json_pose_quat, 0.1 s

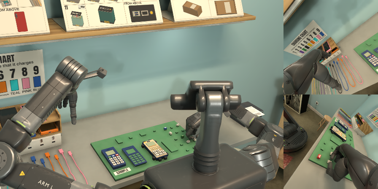R 476 -372 23, 0 0 -100, 6 100 0, 3, tips 18 34 106, 18 60 107, 7 43 74, -10 40 66, -21 39 59. L 480 215 304, 0 0 -100, -100 0 0, 96, tips 15 12 123, 21 -106 124, 4 -106 125, -13 -107 122, -28 -104 102. Base. Camera -423 478 864, 76 -46 -46, -49 -87 6
{"right": {"position": [0.476, -0.372, 0.023], "rotation": [0.002, -0.032, -0.999, -0.001], "gripper": 0.003, "thumb": [0.018, 0.034, 0.106], "index": [0.018, 0.060, 0.107], "middle": [0.007, 0.043, 0.074], "ring": [-0.010, 0.040, 0.066], "little": [-0.021, 0.039, 0.059]}, "left": {"position": [0.480, 0.215, 0.304], "rotation": [0.001, -0.707, 0.707, 0.000], "gripper": 0.096, "thumb": [0.015, 0.012, 0.123], "index": [0.021, -0.106, 0.124], "middle": [0.004, -0.106, 0.125], "ring": [-0.013, -0.107, 0.122], "little": [-0.028, -0.104, 0.102]}, "base": [0.000, 0.000, 0.000]}

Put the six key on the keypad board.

{"right": {"position": [0.474, -0.372, 0.016], "gripper": 0.004, "thumb": [0.018, 0.033, 0.106], "index": [0.018, 0.061, 0.107], "middle": [0.006, 0.043, 0.074], "little": [-0.022, 0.039, 0.059]}}
